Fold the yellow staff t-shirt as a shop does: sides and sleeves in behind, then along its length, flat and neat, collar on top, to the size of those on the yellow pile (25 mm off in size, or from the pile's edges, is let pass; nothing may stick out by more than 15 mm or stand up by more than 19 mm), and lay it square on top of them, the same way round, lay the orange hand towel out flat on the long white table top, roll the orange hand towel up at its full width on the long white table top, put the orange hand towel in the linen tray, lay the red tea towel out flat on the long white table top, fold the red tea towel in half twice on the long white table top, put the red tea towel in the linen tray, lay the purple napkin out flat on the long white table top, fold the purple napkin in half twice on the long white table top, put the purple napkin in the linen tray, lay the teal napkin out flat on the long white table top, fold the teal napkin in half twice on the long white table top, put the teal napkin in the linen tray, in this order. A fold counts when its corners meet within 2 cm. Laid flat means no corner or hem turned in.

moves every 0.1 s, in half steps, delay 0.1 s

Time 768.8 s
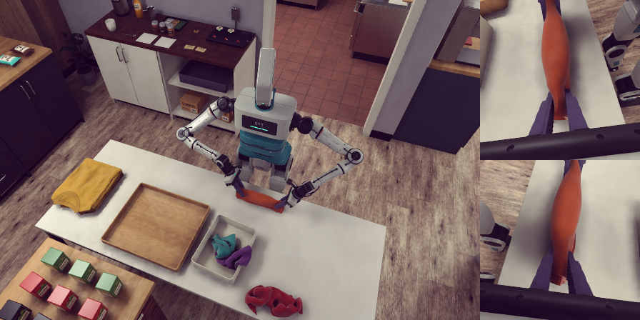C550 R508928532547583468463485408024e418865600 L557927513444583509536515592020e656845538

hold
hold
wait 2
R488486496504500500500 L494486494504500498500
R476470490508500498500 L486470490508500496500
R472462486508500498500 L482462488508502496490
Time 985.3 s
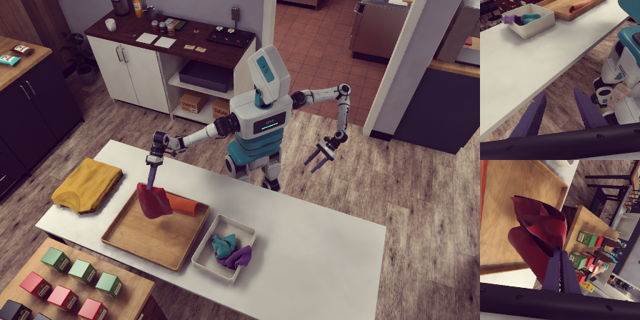C550 R386851491475566429492425434003e414868580 L606899563433564462451501587057e659829657

R506494512480520490500 L520500510
R506494512480518490500 L520500508
R504496508486510492500 L512498504
hold
R500500500500500500500 L500500500
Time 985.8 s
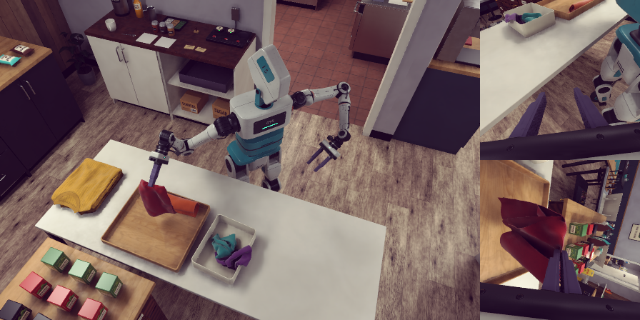C550 R387850493471557423479418447003e420875582 L610898564433564462451501587057e659828658

hold
R500500500
hold
hold
hold
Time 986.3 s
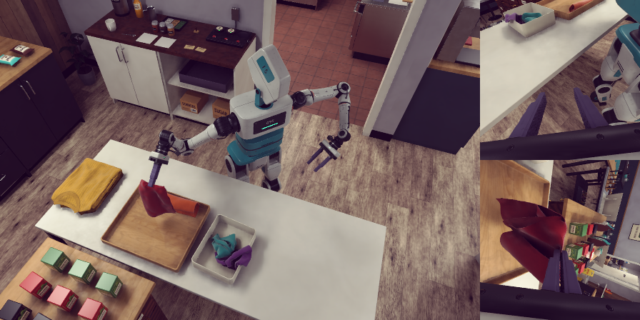C550 R387850493470557423479418447003e420875582 L610899564433564462451501587057e659828658

hold
hold
hold
hold
hold
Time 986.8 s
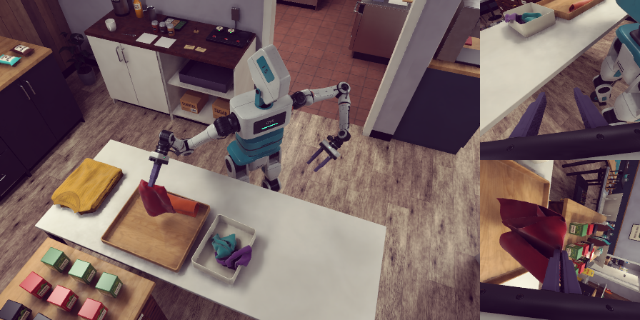C550 R387850493470557423479418447003e419875582 L610899564433564462451501587057e659828658

hold
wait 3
R500500498
B498500501
R502500496 L500500502 B497500501
R502500496 B496500501
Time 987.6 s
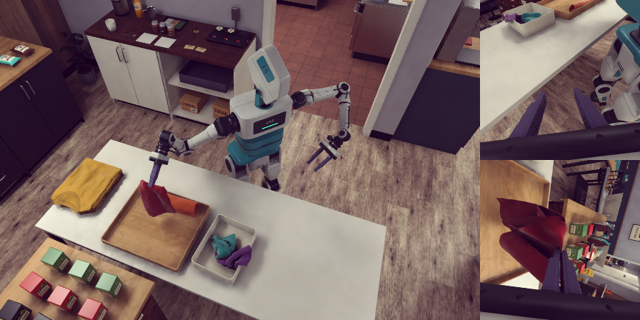C550 R387850493471557423479418447003e419875583 L610899565433564461450501587057e658828659

R502498494500502500500 B495500502
R504500492 B494500502
R504500492 L502500502 B494500503
R502500492 B493500503
R504500490 B492500503
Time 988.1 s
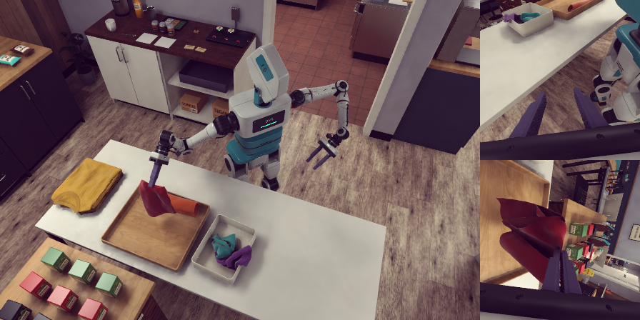C550 R387850492471557424480418446003e417874583 L609899569434564461450501586057e656828664

R504500490498502500500 B491500503
R502498490 B490500504
R504500488 L500500502500498500500 B490500504
R504500488500502500500 B489500504
R504498486 B488500505
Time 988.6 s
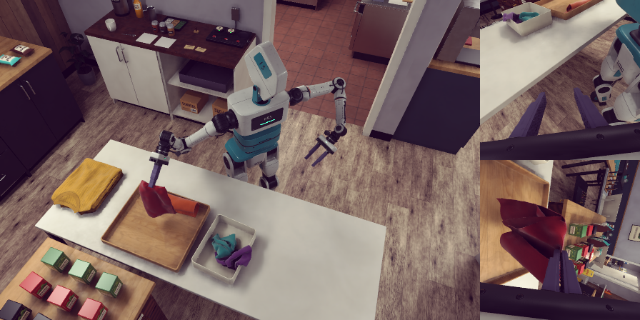C550 R387850492470557423480418447003e415873585 L607899575434564459448501585057e653828671

R506498486500502500500 B487500505
R504500486 B487500505
R504500486500502500500 B486500505
R504500484 B486500506
R506500484500502500500 L500500502 B485500506
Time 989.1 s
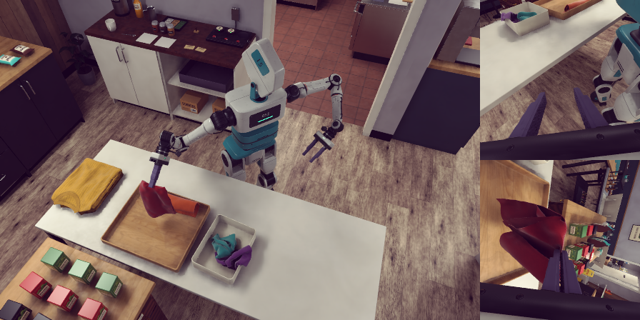C550 R388850492471557423480418447003e411872587 L605899584435564458446501584057e648828680

R506500484 B485500506
R504498484498502500500 B484500506
R504500484498504500500 B484500506
R504500484 B484500506
R504498482500502500500 B484499507
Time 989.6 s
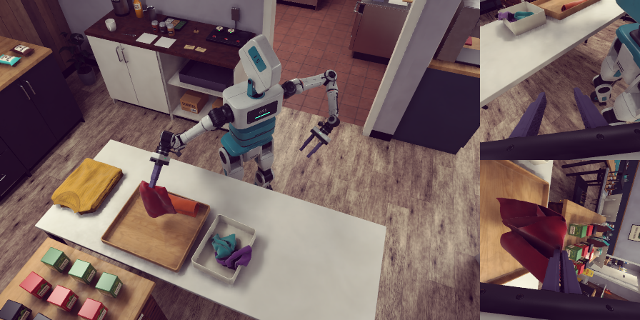C550 R388850492471557423480418447003e407871590 L601899593436564456444501583057e643828691

R504500482 L502500500 B483499507
R504500482500502500500 B483500506
R506498484500504500500 B483500506
R506498484 B483500507
R506500482500502500500 B483500507
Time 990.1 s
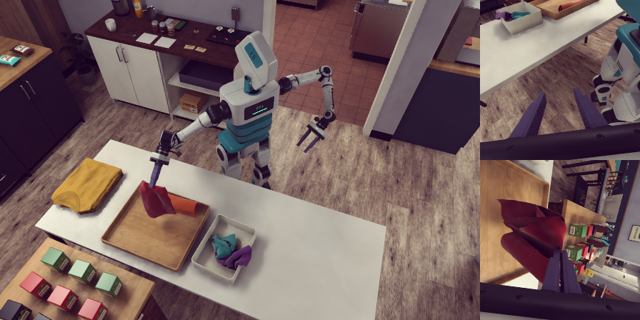C550 R388850491471557423480418446003e402868591 L598899604437564455442501581057e636828702

R504500484498502498500e496488494 L500500502 B483500507
R504500484498504500500 B483500507
R504500484 L500500500 B483500506
R504500484500502500500 B483500506
R502500484 B484500506
